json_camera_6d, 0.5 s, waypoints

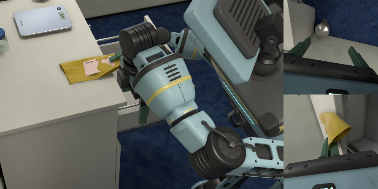R -111 -133 1830, -90 44 -4, 25 59 77, 3. L -20 22 1224, -6 70 71, 37 68 -64, 110. Camera 2064, 6 -70 -71
{"right": {"position": [-0.111, -0.133, 1.830], "rotation": [-0.367, -0.677, 0.638, 0.254, 0.587, 0.769], "gripper": 0.003}, "left": {"position": [-0.020, 0.022, 1.224], "rotation": [0.926, -0.224, 0.305, 0.373, 0.676, -0.636], "gripper": 0.110}}

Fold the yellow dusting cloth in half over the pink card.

{"right": {"position": [-0.121, -0.149, 1.806], "rotation": [-0.372, -0.675, 0.637, 0.424, 0.487, 0.763], "gripper": 0.000}, "left": {"position": [-0.020, 0.022, 1.224], "rotation": [0.926, -0.224, 0.305, 0.373, 0.675, -0.636], "gripper": 0.110}}
